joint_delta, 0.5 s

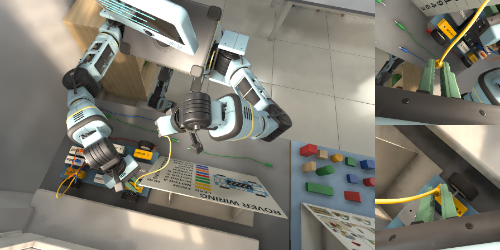R joints 133 1 -77 54 91 -71 -11, 696 87 819, 22 47 -85, 89 -46 -2, 12. L joints 143 40 -65 100 114 -96 109, 514 131 963, 6 -42 -91, 63 -68 36, 11. Torso joints 182. Base. Camera 713 252 1565, -38 -9 -92, -34 94 5

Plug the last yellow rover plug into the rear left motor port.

R475502495506485518499488 L499500500498500500498489 B500500500
